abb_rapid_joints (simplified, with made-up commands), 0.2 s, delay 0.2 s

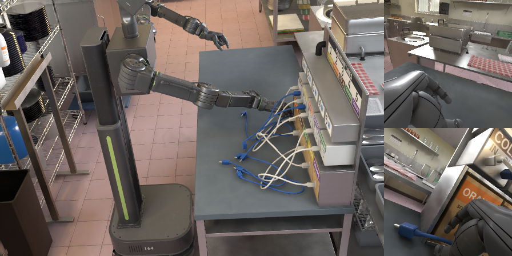R joints 67 3 -106 49 -1 -57 125, 715 -28 40, 58 4 -82, 77 -35 53, 12, tips 12 22 104, 12 57 105, 5 36 63, -8 34 55, -17 33 50. L joints 52 104 -68 134 33 -31 125, 451 350 231, 46 -55 -69, -77 -64 0, 17, tips 13 -19 104, 13 -60 105, 6 -37 62, -8 -33 56, -18 -33 50. Torso joints 725. Base. Camera 409 -1797 1178, -6 83 -55, 100 2 -9
T_ROB_R: MoveAbsJ [67.2,2.7,-105.8,49.2,-1.1,-57.4,125.1], v10, fine, tool0;
T_ROB_R: g_MoveTo 11.7;
T_ROB_R: Set_thumb [12.4,22.2,104.3];
T_ROB_R: Set_index [12.3,56.7,105.1];
T_ROB_R: Set_middle [5.3,36.4,62.7];
T_ROB_R: Set_ring [-8.4,33.7,55.4];
T_ROB_R: Set_little [-17.4,32.8,50.2];
T_ROB_L: MoveAbsJ [52.1,104.4,-68.4,134.5,33.3,-30.5,124.8], v10, fine, tool0;
T_ROB_L: g_MoveTo 16.9;
T_ROB_L: Set_thumb [12.8,-18.7,104.4];
T_ROB_L: Set_index [12.5,-59.7,105.4];
T_ROB_L: Set_middle [5.5,-36.7,62.5];
T_ROB_L: Set_ring [-8.2,-33.4,55.7];
T_ROB_L: Set_little [-18.1,-33.0,49.9];
Set_torso [724.8];
Set_base [0.0,0.0,0.0];

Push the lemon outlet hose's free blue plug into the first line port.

T_ROB_R: MoveAbsJ [66.3,1.4,-105.8,45.7,-1.7,-55.5,125.6], v80, fine, tool0;
T_ROB_R: g_MoveTo 12.0;
T_ROB_R: Set_thumb [12.4,21.9,104.4];
T_ROB_R: Set_index [12.1,56.3,105.1];
T_ROB_R: Set_middle [4.5,36.5,62.4];
T_ROB_R: Set_ring [-8.4,34.0,54.5];
T_ROB_R: Set_little [-17.1,32.9,50.3];
T_ROB_L: g_MoveTo 16.3;
T_ROB_L: Set_thumb [12.5,-19.5,104.4];
T_ROB_L: Set_index [12.1,-59.8,105.2];
T_ROB_L: Set_middle [4.7,-36.3,62.7];
T_ROB_L: Set_ring [-8.2,-33.4,55.8];
T_ROB_L: Set_little [-18.0,-33.0,50.0];
Set_base [0.0,0.2,0.0];
